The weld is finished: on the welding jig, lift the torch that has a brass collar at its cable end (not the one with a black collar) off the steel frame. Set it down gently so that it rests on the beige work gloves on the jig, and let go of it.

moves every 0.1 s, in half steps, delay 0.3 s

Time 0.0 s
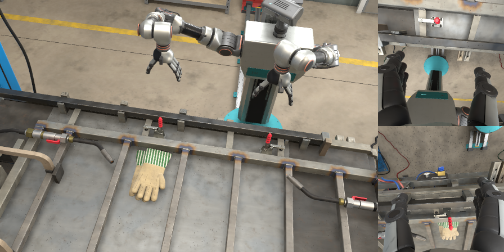C551 R478796575500600500599500483126t500425645i523574647m500574647r477574647e474775649 L594777522500600500401500516126t500576645i523426647m500426647r477426647e654758564

hold
R500496500 L500496500
R500484500e500484500 L500484500e500484500
R500468500e500468500 L500468500e504466498
R502456500e500456500 L502456500e500456500
R502448500e502452498 L502448500e490458505
R500450500e502454498 L500450500e490458505
R498460500e500460500 L498458500e498460502
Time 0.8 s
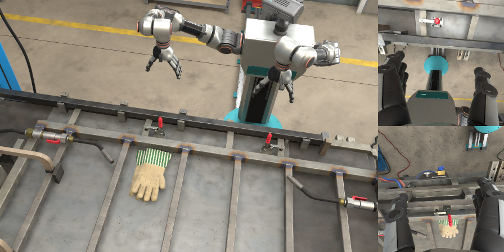C551 R478788575500600500599500483126t500425645i523574647m500574647r477574647e475769649 L594769522500600500401500516126t500576645i523426647m500426647r477426647e654752564

R498462500e500462500 L498460500e500460500
R500460500e500460500 L498460500e500460500
R500460500e500458500 L500460500e500460500
R500460500e500460500 L500460500e500460500
R500466500e498464502 L500466500e508460496
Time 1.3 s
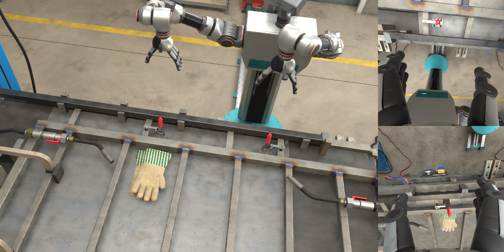C551 R478776575500600500599500483126t500425645i523574647m500574647r477574647e475757648 L594757522500600500401500516126t500576645i523426647m500426647r477426647e652741565

R500480500e496474504 L500480500e514466493
R500492500
hold
hold
hold
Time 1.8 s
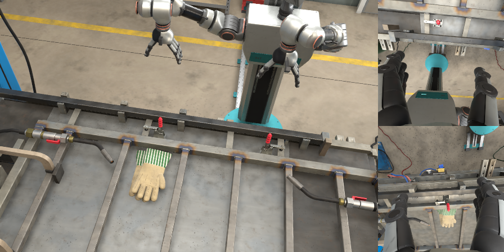C551 R478770575500600500599500483126t500425645i523574647m500574647r477574647e474749649 L594751522500600500401500516126t500576645i523426647m500426647r477426647e654732564

hold
B502500500
B512500500
B526500500
B541500500
B551500501
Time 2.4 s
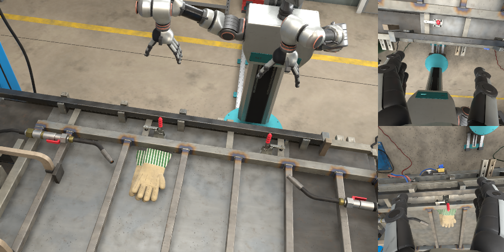C551 R478770575500600500599500483126t500425645i523574647m500574647r477574647e474749647 L594751522500600500401500516126t500576645i523426647m500426647r477426647e654732562

B556499501
B556499501
B551500500
R502498504 B542500500
B525500500
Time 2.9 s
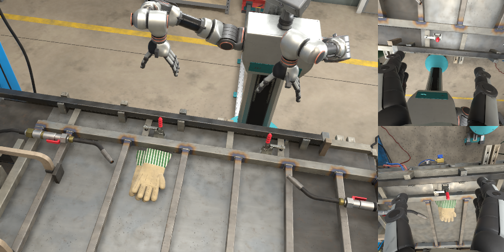C551 R474770548500600500599500483126t500425645i523574647m500574647r477574647e469749620 L590752496500600500401500515126t500576645i523426647m500426647r477426647e650732536

hold
B498500507
L501490516 B498500521
B499500538
B500500552
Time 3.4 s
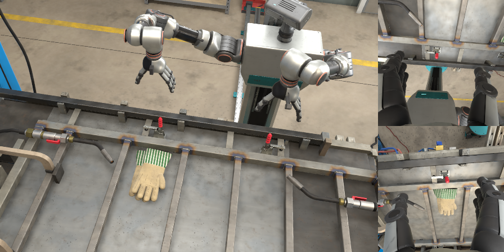C551 R471771532500600501599500484126t500425645i523574647m500574647r477574647e468749607 L587752480500600501401500515126t500576645i523426647m500426647r477426647e648732524

B501500561
B501500562
B500500557
B500500546
B500500530
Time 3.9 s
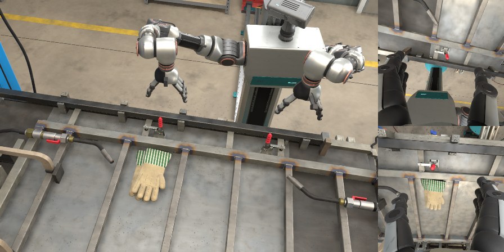C551 R492770505500600500600500504126t500425645i523574647m500574647r477574647e473749577 L616751478500600500400500495126t500576645i523426647m500426647r477426647e666732532

B500500512
hold
hold
hold
hold
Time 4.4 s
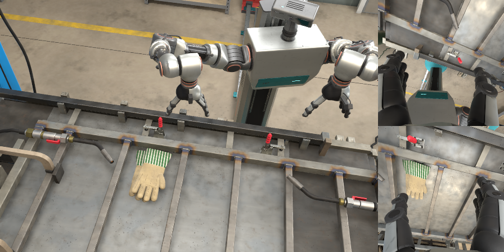C551 R504770493500600500599500514126t500425645i523574647m500574647r477574647e478749563 L630751478500600500401500485126t500576645i523426647m500426647r477426647e675732537

hold
hold
hold
R492506494496496500500t500502500i500498500m500498500r500498500
R487512483492492500500t500505502i500497501m500497501r500497501e490524493
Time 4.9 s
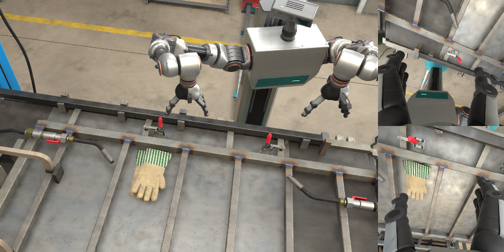C551 R503770494500600500599500513126t500425645i523574647m500574647r477574647e478749563 L629751478500600500401500486126t500576645i523426647m500426647r477426647e674732537

R481514479490490499500t500502500i500498500m500498500r500498500
R475516477490490499500t500504500i500496500m500496500r500496500e490532495
R473516476488488501500t500503499
R471518476488488501500t500505499i500496499m500496499r500496499e488534497
R469516476488488503500t500503499i500497499m500497499r500497499
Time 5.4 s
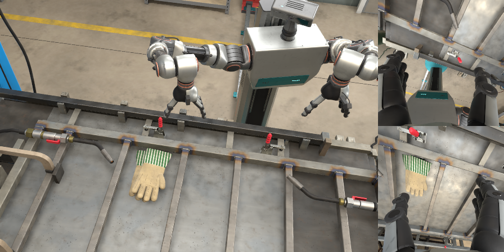C551 R499773490501600493598501520125t500428646i523570647m500570647r477570647e476755562 L629751478500600500401500486126t500576645i523426647m500426647r477426647e674732537

R465518474486488503500t500505500i500496500m500496500r500496500e490532501
R461516474486486505500t500503500i500495500m500495500r500495500
R457514475486486507500t500505500i500495500m500495500r500495500
R453514475484488507500t500508500i500495500m500495500r500495500
R449516477485488509500t500505500i500495500m500495500r500495500
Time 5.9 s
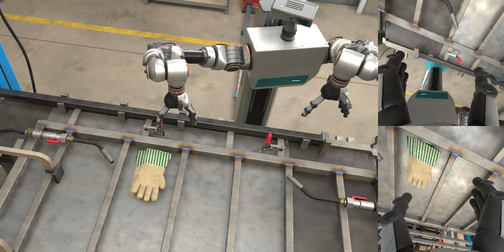C551 R491777483500598483595506531113t500434645i523565647m500565647r477565647e473763562 L629751479500600500401500486126t500576645i523426647m500426647r477426647e674733537

R445516479485486511500t500508500i500495500m500495500r500495500
R441514481485486511500t500507500i500495500m500495500r500495500
R437514484487488513500t500507499i500495500m500495500r500495500
R433514486487490515500t500507499i500495500m500495500r500495500
R429512488489490517500t500506500i500495500m500495500r500495500
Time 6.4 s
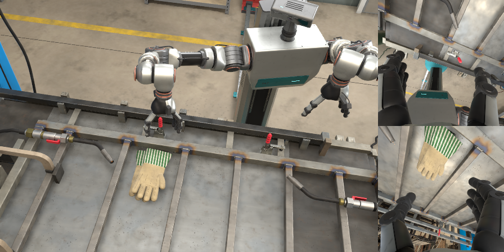C551 R477781476495595469589518542097t500442645i523557647m500557647r477557647e470769566 L629751478500600500401500486126t500576645i523426647m500426647r477426647e674733537

R424510492489488519500t500506500i500495500m500495500r500495500
R422510497491490521500t500505500i500495500m500495500r500495500
R418512501493492522500t500506500i500495500m500495500r500495500
R416514505495492524500t500506500i500495500m500495500r500495500
R415512509494492526500t500507500i500495500m500495500r500495500
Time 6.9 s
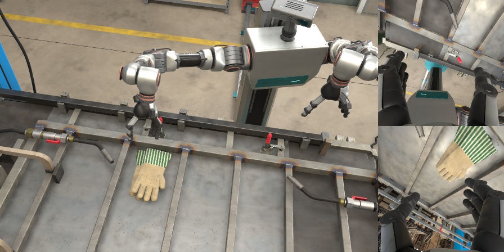C551 R454785473483589458579538549080t500451645i523549647m500549647r477550647e468776569 L629751478500600500401500486126t500576645i523426647m500426647r477426647e674733537

R415512511496492526500i500495500m500495500r500495500
R413512515498492526500t500499500i500495500m500495500r500495500
R415514521502494526500t500501500i500495500m500495500r500495500
R414518525504494528500t500505500i500498500m500498500r500498500
R414520529504494528500t500515498i500494500m500494500r500494500
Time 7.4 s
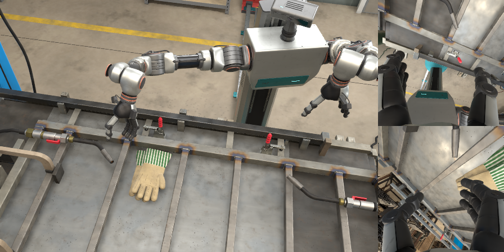C551 R430788476468582453563555554067t500458645i523543647m500543647r477543646e466782573 L629751479500600500401500486126t500576645i523426647m500426647r477426647e674733537

R414522535506496526500t500502500i500499500m500499500r500499500
R416524537508496527500i500499500m500499500r500499500
R420524539508496529500
R421526541510498527500
R423528546513498525500
